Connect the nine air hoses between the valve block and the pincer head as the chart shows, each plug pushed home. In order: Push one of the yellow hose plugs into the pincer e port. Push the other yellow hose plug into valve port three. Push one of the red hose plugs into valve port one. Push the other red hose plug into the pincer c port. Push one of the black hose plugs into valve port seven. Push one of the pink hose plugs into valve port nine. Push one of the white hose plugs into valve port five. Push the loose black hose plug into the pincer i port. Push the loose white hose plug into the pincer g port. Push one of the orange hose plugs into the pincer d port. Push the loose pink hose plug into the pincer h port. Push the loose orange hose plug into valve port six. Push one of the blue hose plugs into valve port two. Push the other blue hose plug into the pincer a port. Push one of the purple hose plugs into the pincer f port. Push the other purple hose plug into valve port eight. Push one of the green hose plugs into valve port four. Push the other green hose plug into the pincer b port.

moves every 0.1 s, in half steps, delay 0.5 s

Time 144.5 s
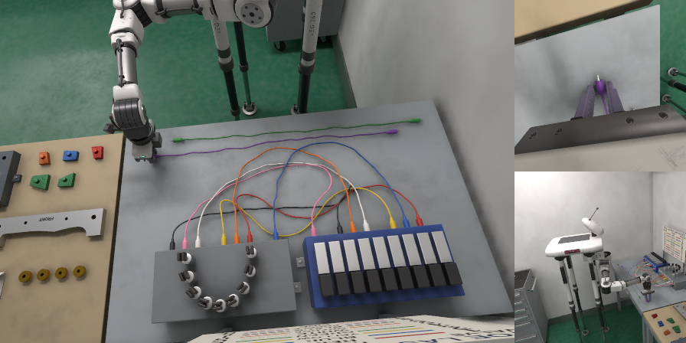C567 R407706350486599499492500600021e403646440

hold
hold
hold
hold
hold
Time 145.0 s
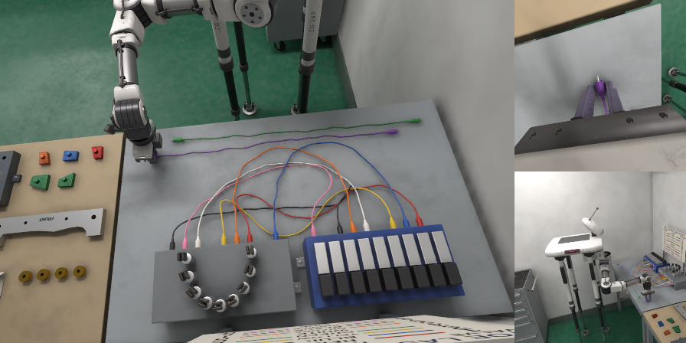C567 R407706350486599499493500600021e403646440

hold
R504484496500496500500
R508462490500492500500
R518436478500478500500
R534426463500462500500
R552442445500450500500e493464447
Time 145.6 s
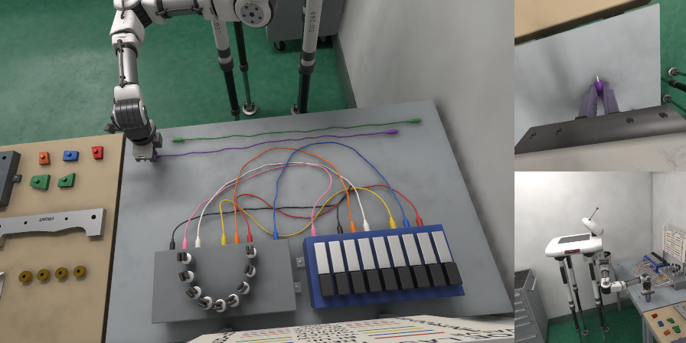C567 R407706350486599499493500600012e404646440

R566470432500444500500e495476435
R570490428501442499500e500490422
R569498430501444499500e502500425
R566504432500444500500e505502431
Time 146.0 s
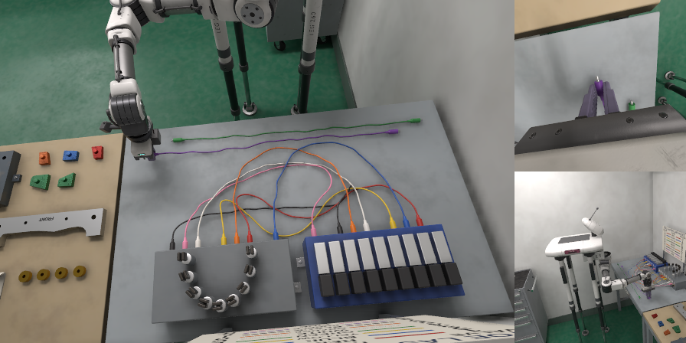C567 R410697347486599497481500598012e403643438

R564504434497442500500e509500430
R564502434499442499500
R564502434500444500500
R566500432500444500500
